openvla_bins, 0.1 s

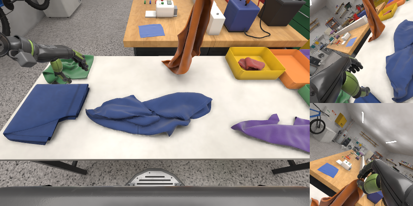R 159 -378 411, -6 4 100, -9 -100 4, 3, tips 15 40 123, 21 57 125, 4 60 125, -12 53 121, -27 55 109. L -294 -111 493, 6 51 86, -57 73 -39, 60, tips 15 -9 124, 21 -84 125, 4 -84 125, -13 -85 122, -27 -86 110. Base. Head 0 55. Camera 539, 0 -57 -82

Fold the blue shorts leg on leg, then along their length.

142 124 119 131 130 130 0 128 128 128 128 128 128 128 128 128 128 128 128 128 128 128 128 128 128 128 128 128 160 128 128 128 128 128 128 128 128 128 128 128 128 128 128 128 128 128 128 128 128
